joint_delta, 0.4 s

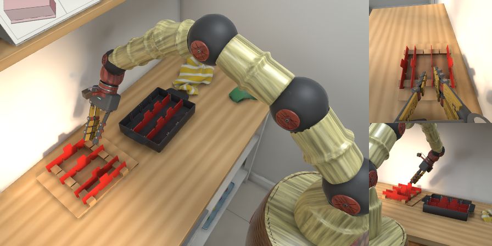R joints 0 50 11 65 41 60 67, 785 154 126, 1 57 -82, 100 -1 0, 20. Torso joints 313. Camera 145 492 927, 39 -54 -74, -80 -60 1

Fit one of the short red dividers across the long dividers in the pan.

R453514500486519474534500
